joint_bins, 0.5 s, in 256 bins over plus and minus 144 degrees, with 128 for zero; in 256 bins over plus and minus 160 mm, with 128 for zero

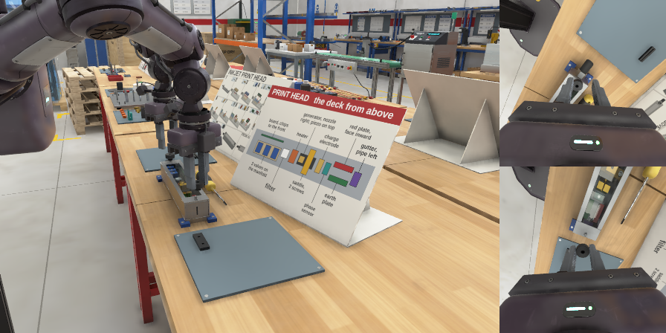R joints 123 47 -123 119 -73 15 -141, 423 -209 1007, 0 -1 -100, 89 47 0, 25. L joints 117 33 -115 117 -72 16 114, 415 117 1004, 0 0 -100, 84 54 0, 36. Torso joints 756. Base. Camera 246 -1001 1329, 33 88 -34, 94 -35 0

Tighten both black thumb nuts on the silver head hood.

126 125 128 128 130 127 124 1 127 125 129 126 128 128 154 82 128 128 128 128
